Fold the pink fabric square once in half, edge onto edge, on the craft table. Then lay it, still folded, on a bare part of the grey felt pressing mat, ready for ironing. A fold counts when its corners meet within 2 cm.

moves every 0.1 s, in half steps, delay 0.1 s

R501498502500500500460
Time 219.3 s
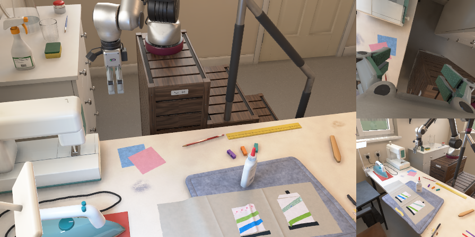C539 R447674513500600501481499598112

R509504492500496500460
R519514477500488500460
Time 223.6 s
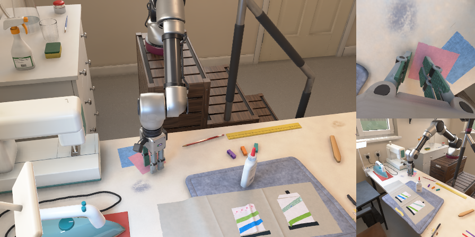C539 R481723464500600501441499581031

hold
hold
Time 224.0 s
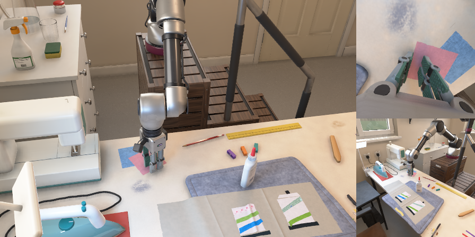C539 R481723464500600501441499581024

R498506508497500499494
R496506509
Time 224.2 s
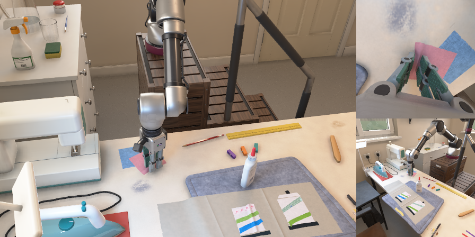C539 R481723464500600500441500581017

R498506508500500500495
R496506509500500500495
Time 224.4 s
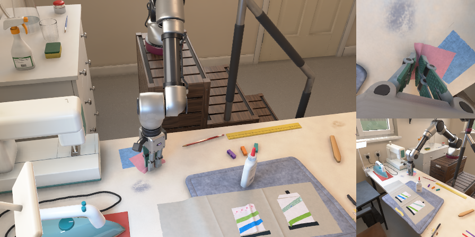C539 R480723465500600500441500581010

R498504508
R495504512
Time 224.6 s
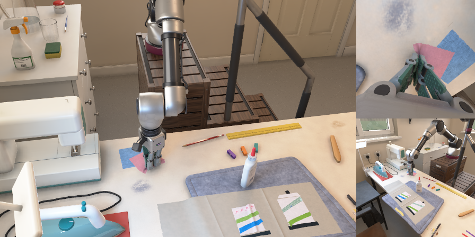C539 R480723465500600500441500581002

hold
R498506508
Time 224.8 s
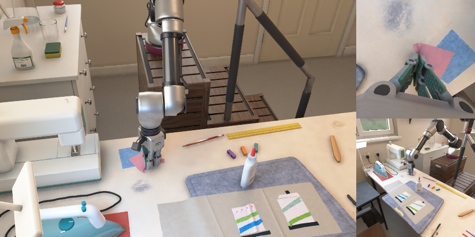C539 R480723466500600500441500581002

hold
hold
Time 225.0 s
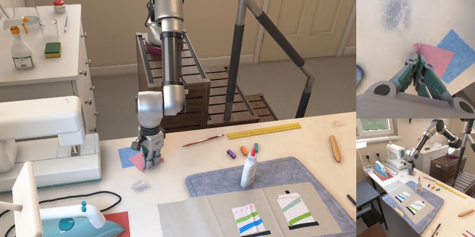C539 R479723466500600500441500581002

R509494495
R518482483
R527478468
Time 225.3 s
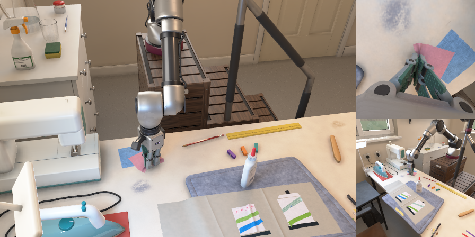C539 R480723466500600500441500581002

R530482461
R527486468
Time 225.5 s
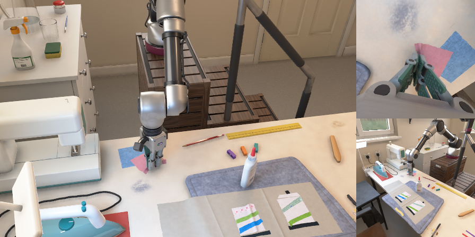C539 R482721463500600500441500581002

R520484479499500498500
R506480494492500495500
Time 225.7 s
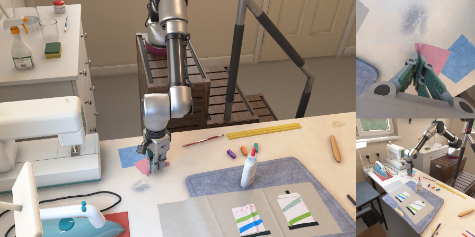C539 R485720459500600500441500581002

R494478510485500490500
R485474523480500486500
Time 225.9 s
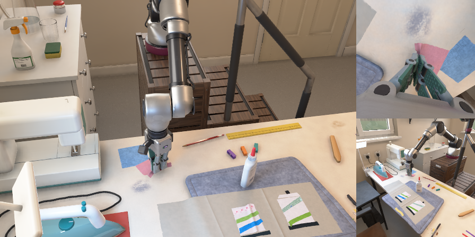C539 R486719458501600499441502581002

R481474530476500484500
R473478537475500482500
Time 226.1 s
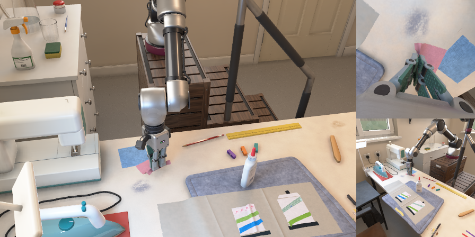C539 R485717460506600492442510581002

R470486543474500480500
R468500544475500482500
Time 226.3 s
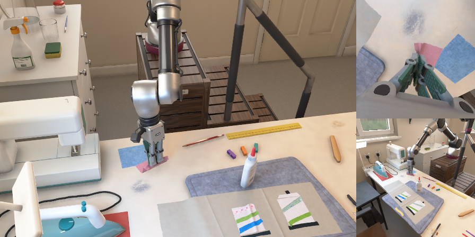C539 R482715463512598483442520579002

R470514543479500484500
R476522535488500491500
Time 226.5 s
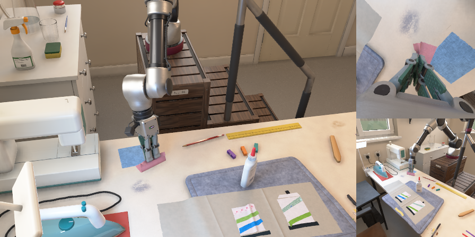C539 R479715467518595475444531577002

R482522525
R491518517
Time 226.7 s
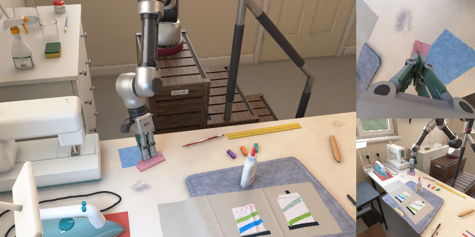C539 R476717471521593469446537575002

R494512510502500499523
hold
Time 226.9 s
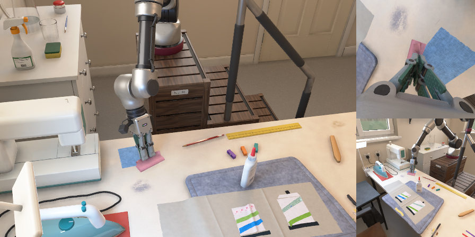C539 R475719472522593469446538575002

R499496503
hold
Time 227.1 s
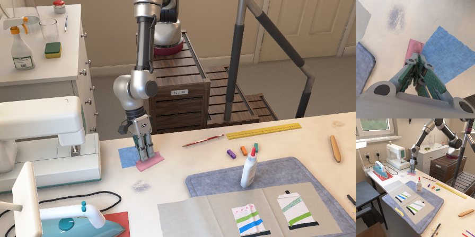C539 R475721473522593470446537575002

hold
hold
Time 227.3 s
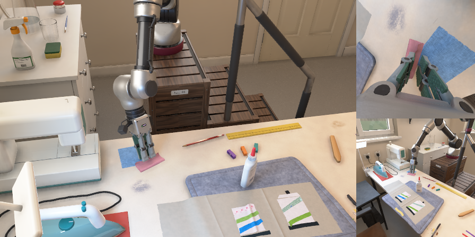C539 R474720473522593470446537575025

hold
hold
